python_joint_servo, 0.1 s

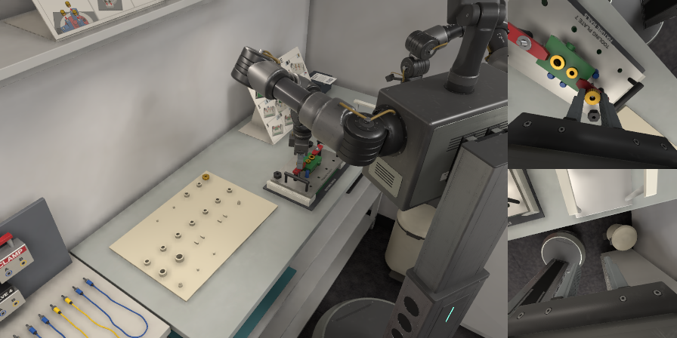R joints 108 37 -116 127 -70 3 -33, 428 -252 200, 0 0 -100, 50 -87 0, 44. L joints 101 21 -126 116 -57 -4 -123, 444 179 112, 0 0 -100, -83 56 0, 27. Torso joints 852. Base. Camera -552 832 1043, 70 -33 -63, -43 -90 0
right.servo_j([1.891, 0.650, -2.023, 2.215, -1.219, 0.055, -0.577])
right.gripper.move(0.044)
left.servo_j([1.755, 0.367, -2.193, 2.023, -0.998, -0.074, -2.150])
left.gripper.move(0.027)
torso.move(0.852)
base.move(0.000, 0.000, 0.000)

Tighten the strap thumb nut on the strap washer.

right.servo_j([1.891, 0.652, -2.024, 2.214, -1.219, 0.055, -0.580])
left.servo_j([1.768, 0.354, -2.218, 2.023, -0.973, -0.069, -2.606])
left.gripper.move(0.041)
